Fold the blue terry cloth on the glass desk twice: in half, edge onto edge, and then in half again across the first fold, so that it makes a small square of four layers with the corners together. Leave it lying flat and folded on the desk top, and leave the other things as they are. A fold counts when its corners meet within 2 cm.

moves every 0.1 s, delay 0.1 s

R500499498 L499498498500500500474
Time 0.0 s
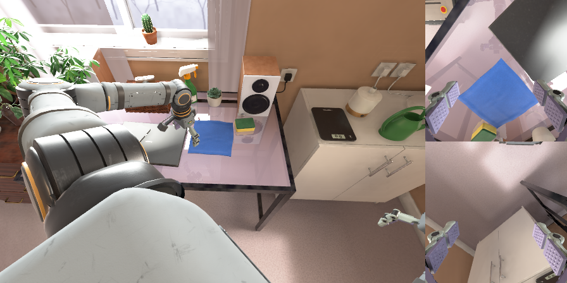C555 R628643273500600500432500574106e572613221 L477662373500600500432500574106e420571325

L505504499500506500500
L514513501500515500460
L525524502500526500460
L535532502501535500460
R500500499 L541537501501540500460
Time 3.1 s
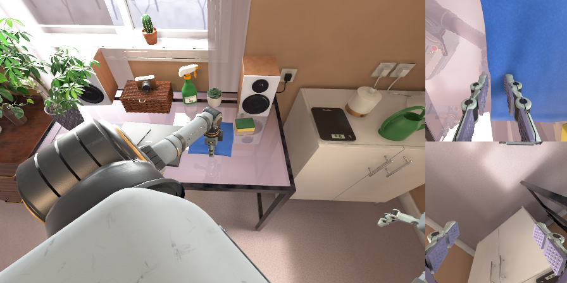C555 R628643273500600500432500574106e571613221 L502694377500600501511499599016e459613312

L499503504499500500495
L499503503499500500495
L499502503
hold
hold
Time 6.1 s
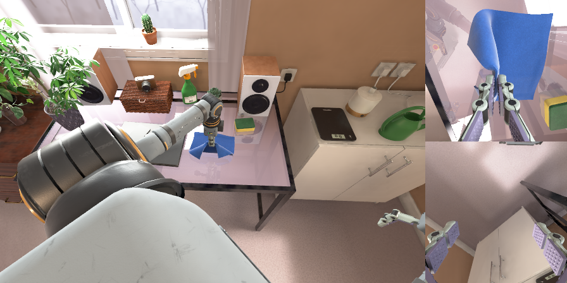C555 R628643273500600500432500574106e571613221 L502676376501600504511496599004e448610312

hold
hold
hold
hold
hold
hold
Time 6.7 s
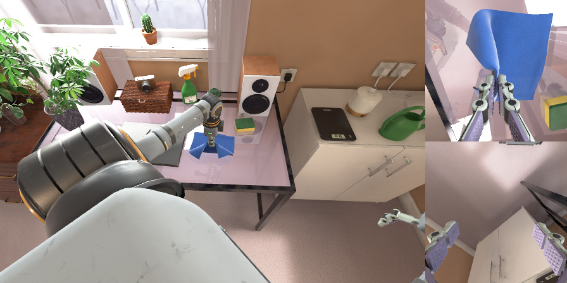C555 R628643273500600500432500574106e571613221 L502676376501600504511496599004e448610312

L503501512501501500500
L505504525502502500500
L507510536503503500500
L506516538503503500500
L505524535503503500500
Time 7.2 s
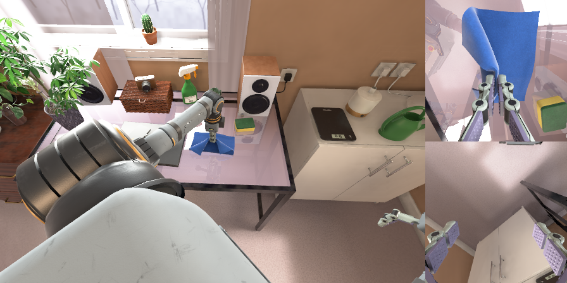C555 R628643273500600500432500574106e571613221 L504679384501600505513495599004e454610315

L503528529503503500514
L501528520503503500510
L500523513
L500514506
L500506502
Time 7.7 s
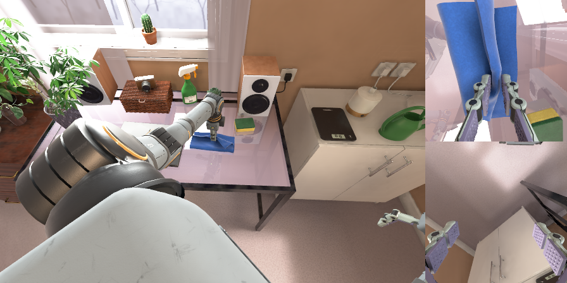C555 R628643273500600500432500574106e571613220 L505690394501600507517493598015e468607321

hold
hold
L500498499501500500500
R500499499
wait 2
L499499498
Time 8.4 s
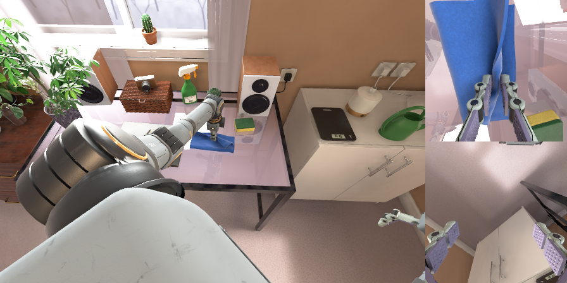C555 R628643273500600500432500574106e571613221 L505691395501600509517491598014e470607321

L500499499500500500516
L501498505
L503496510500500500517
L507496511
L512496507
L520496502
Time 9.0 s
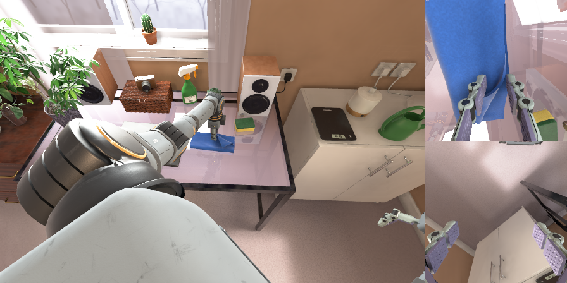C555 R628643273500600500432500574106e571613221 L507691399501600508517492598031e475604324

L526496498
L529496494
L528495492501500500504
L520491493
L511487494501497500507
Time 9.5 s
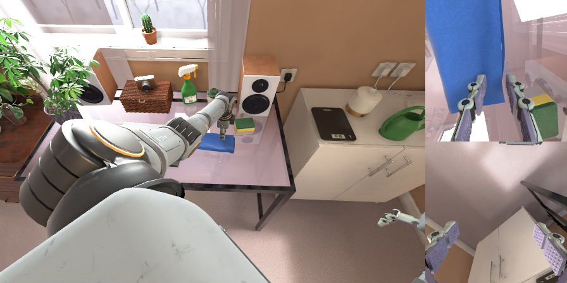C555 R628643273500600500432500574106e571613221 L517690398501600509517491598032e482602325

L504484495501485499500
L502482493501470498505
L503480492502454498500
L505479489502444498500
L507480486503439497500
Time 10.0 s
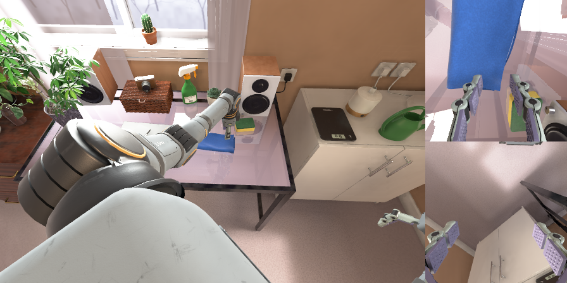C555 R628643273500600500432500574106e571613221 L520683395499599511481489598043e479606322

L507482484503438497500
L507487482503440497500
L506490481502443497500
L506494482502450498500
L505495484502458498500
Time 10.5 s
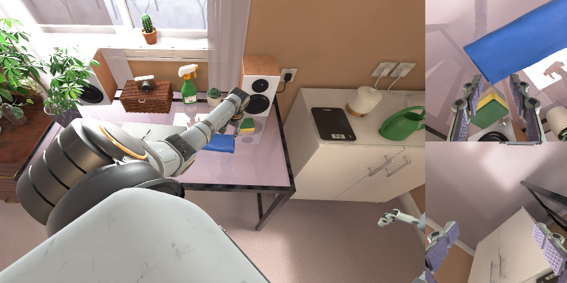C555 R628643273500600500432500574106e571613221 L523677388493599512409488541043e478610317

L503498488501473499500
hold
hold
hold
hold
L503514500500498500500
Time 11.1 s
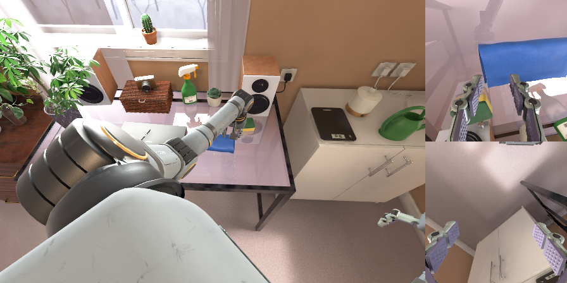C555 R628643273500600500432500574106e571613221 L523677386491599511402489518043e479611315

L507528501500496500500
L509537502500494500500
L508534502501495500500
L505527501
L502521499
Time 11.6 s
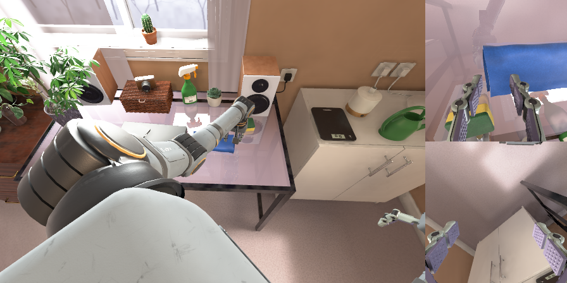C555 R628643273500600500432500574106e571613221 L526689387490599510401489512043e487607318

L500514499
L498511498500500499492
L497506499
L494504498500500500483
L492504499
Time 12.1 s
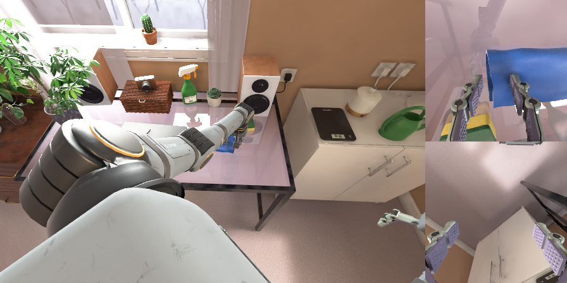C554 R628643273500600500432500574106e571613221 L527694388491599510401490512041e490605320

L490504499500500501480
L490504499
L491504499500500500490
L491504499
L491504499500500500493
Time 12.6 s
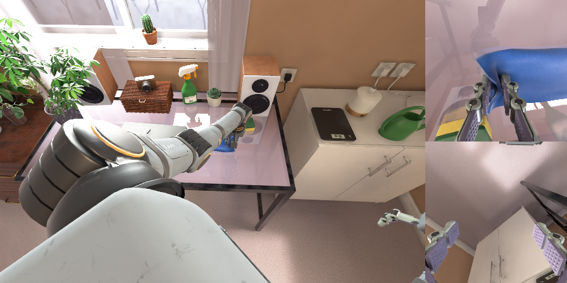C555 R628643273500600500432500574106e571613221 L524694388490599510401489512012e488607319

L492504499500500500494
L493504499
hold
L496504498499500500500
hold
